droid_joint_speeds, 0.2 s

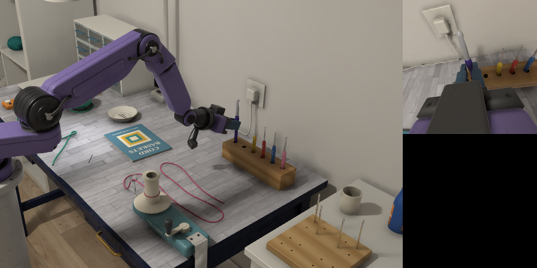R joints 22 -25 69 87 3 -41 -1, 736 -23 126, 91 2 -42, 2 -100 0, 15. Camera -197 -964 813, 57 67 -48, 77 -64 2

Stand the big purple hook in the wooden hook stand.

[-0.04, 0.04, 0.24, -0.17, 0.00, -0.07, 0.00, 0.88]
